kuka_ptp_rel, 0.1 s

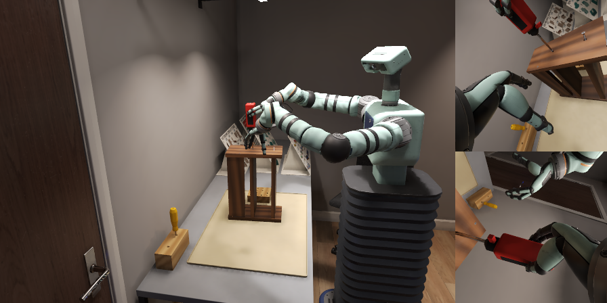R joints 89 39 -58 99 58 -72 16, 575 14 522, 84 -18 -51, 28 95 13, 33, tips -4 18 102, 17 62 105, 3 66 105. L joints 71 64 -48 96 108 -77 29, 537 195 411, 4 -4 -100, -77 64 -6, 81, tips 12 11 103, 18 -87 105, 4 -90 106. Torso joints 369. Base. Camera 358 1479 821, 22 -93 -31, -98 -21 -4

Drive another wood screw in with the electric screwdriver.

R: GRIP(18.3)
